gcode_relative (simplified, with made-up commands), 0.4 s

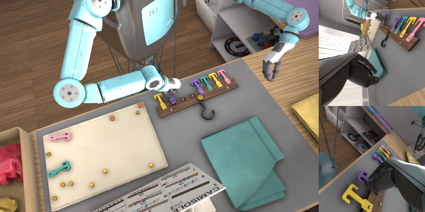R 317 -165 33, -5 -7 -100, 43 90 -9, 0, tips 16 37 124, 16 56 125, 7 45 63. L 634 97 147, 44 -25 -86, 34 94 -10, 10, tips 15 -34 124, 21 -59 125, 4 -59 125. Base. Camera 651 -587 880, -34 35 -87, 77 63 -5

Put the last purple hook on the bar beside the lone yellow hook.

T1 G91 G1 X0.9 Y-1.5 Z-1.2 A5.2 B-2.7 C-0.6 S0.0
T2 G91 G1 X0.0 Y0.0 Z0.0 A0.0 B0.0 C0.0 S10.5
